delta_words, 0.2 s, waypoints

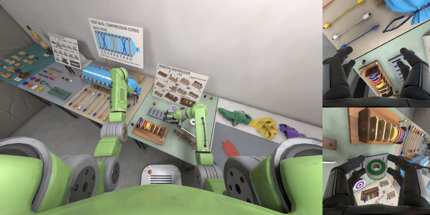R 54 692 350, -60 77 20, -76 -63 17, 51, tips 18 -33 147, 18 33 147, -18 34 147, -18 -34 147. L -243 651 482, -5 100 7, 80 0 60, 110, tips 18 63 147, 18 -63 147, -18 -62 147, -18 63 147. Base. Head 0 57. Camera 821, 0 84 54, 100 0 0

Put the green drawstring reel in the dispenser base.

R left 10 up 1 near 5 tipaway 4 ccw 7 tipright 3 close 1t500500500i500500499m500491498r500509498 L right 0 open 1i500500500m500500500r500500500 B500500500 E499500
